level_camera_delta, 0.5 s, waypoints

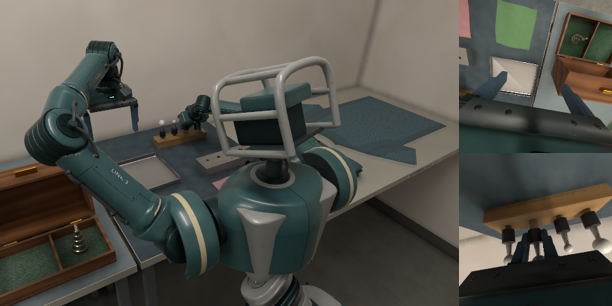R -152 654 1317, -38 71 59, -84 0 -54, 24. L -295 445 845, 0 100 0, -84 0 -54, 110. Base. Camera 718, 2 51 86, 100 -5 0

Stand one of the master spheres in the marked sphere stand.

R506461492500500500476 L500500500 B500500500
